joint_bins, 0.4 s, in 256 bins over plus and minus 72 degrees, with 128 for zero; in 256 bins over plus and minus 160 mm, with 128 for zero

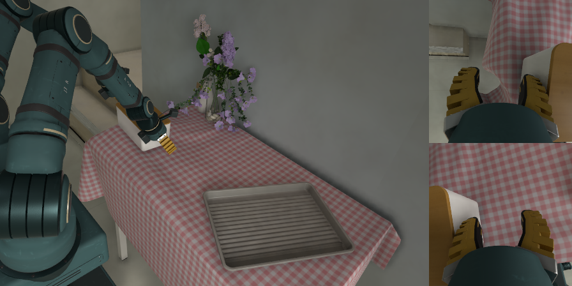R joints -61 71 -38 103 4 4 47, 556 105 108, 51 -1 -86, -11 -99 -6, 64. L joints 50 43 23 97 -35 13 -16, 590 437 108, 49 -10 -87, -12 -99 5, 65. Torso joints 106. Camera -12 -640 779, 61 55 -57, 72 -69 11

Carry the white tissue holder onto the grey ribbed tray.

109 137 123 136 127 134 166 198 138 141 146 117 125 143 104 199 128
